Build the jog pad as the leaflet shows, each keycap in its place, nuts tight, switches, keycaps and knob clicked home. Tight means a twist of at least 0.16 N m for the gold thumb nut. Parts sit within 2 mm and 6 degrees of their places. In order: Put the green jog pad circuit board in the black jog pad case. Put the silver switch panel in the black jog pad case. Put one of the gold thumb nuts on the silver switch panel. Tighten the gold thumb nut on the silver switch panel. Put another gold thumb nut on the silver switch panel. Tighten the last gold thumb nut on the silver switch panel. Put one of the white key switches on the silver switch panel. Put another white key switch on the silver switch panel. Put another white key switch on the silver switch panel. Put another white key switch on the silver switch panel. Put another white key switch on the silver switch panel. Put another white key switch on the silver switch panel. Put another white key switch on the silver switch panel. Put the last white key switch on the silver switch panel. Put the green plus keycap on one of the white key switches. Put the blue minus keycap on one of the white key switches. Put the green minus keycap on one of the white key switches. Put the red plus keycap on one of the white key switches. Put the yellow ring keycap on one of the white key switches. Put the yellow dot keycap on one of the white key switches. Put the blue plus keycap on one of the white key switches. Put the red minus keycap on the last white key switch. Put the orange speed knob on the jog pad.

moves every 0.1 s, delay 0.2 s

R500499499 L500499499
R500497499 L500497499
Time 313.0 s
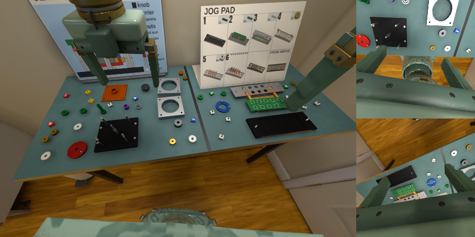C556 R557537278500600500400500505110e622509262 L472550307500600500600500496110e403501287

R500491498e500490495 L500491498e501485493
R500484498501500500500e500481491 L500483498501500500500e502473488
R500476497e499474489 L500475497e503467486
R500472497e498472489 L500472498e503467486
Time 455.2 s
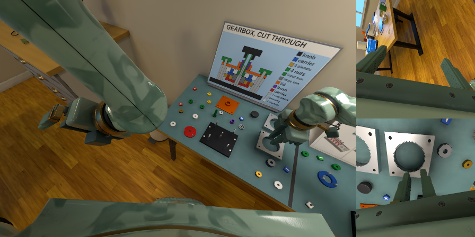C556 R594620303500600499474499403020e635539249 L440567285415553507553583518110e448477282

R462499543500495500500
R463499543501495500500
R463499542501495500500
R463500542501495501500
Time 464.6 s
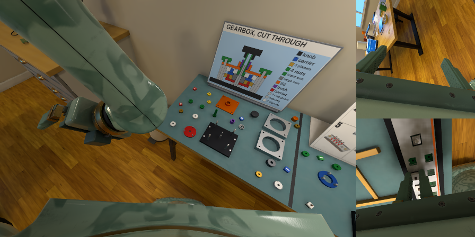C556 R670629220500600500445500417014e623538178 L440567284415553507553583518110e448476281

hold
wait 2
R499499500e498503497
hold
R499500499
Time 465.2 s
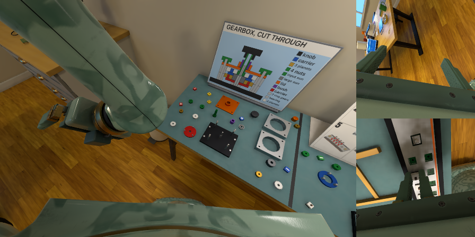C556 R670629220500600500445500417014e623538178 L440567284415553507553583518110e448476281

hold
hold
R500499500
R500498500
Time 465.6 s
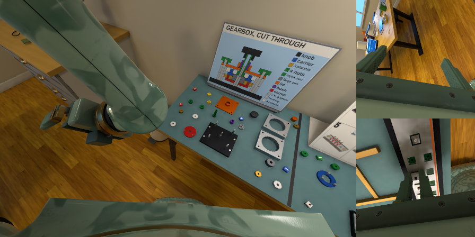C556 R669630220500600500445500417014e622540177 L440568285415553507553583518110e448477282

hold
hold
hold
R500497499
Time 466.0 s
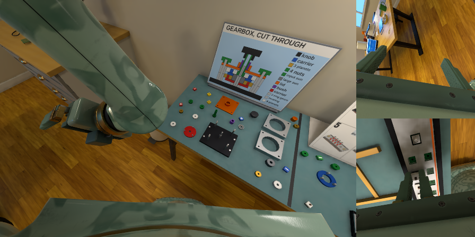C556 R669629220500600500445500417014e622540177 L440567285415553507553583518110e448477282

R501495498
R502493497
R503493497
R501497499
R499502500
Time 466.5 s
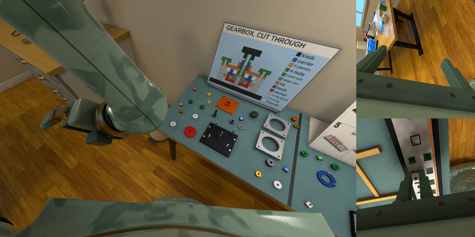C556 R670628220500600500445500417014e622539177 L440568285415553507553583518110e448477282

R499502501
hold
hold
hold
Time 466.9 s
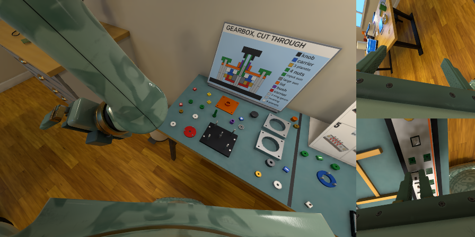C556 R670628219500600500445500417014e622539177 L440568285415553507553583518110e448477282

R500502500
R499504501
R499505502
R498504502
R499504500
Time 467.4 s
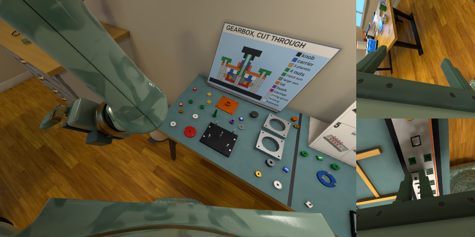C556 R670629220500600500445500417014e622539177 L440568285415553507553583518110e448477282

R500504499
hold
R500501500
hold
